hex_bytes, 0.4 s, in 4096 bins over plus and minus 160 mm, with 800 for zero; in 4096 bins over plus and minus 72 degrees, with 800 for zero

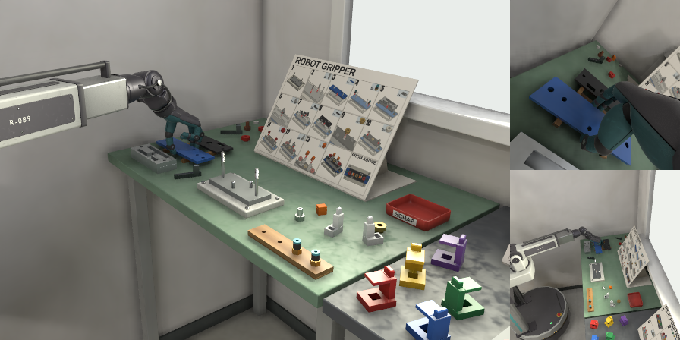R -200 508 1409, 0 100 0, 77 0 63, 52, tips 15 14 122, 24 80 123, 6 81 123, -8 30 73, -17 31 65. Base. Camera 529, 0 38 93, 100 0 0

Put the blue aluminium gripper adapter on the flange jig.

7F280F6D37F980880499680980C7FA8008008008008008008027F07CA8017EF7CD800800800
